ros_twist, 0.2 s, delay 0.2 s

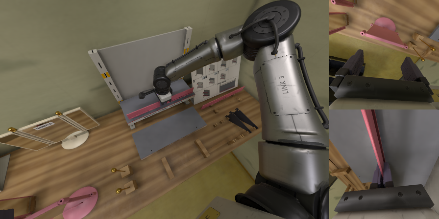R 513 -233 179, 1 -1 -100, 99 -14 1, 3. L 350 341 339, 0 0 -100, 0 -100 0, 94. Head -35 58. Camera 216 -39 669, 43 -30 -85, -57 -82 0

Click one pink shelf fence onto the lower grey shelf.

right_twist: {linear: {x: -0.003, y: -0.003, z: -0.015}, angular: {x: 0.00, y: 0.00, z: 0.00}}
right_gripper: {position: 0.000}
left_twist: {linear: {x: 0.000, y: 0.000, z: 0.000}, angular: {x: 0.00, y: 0.00, z: 0.00}}
left_gripper: {position: 0.094}
head: {pan: 0.00, tilt: 0.00}
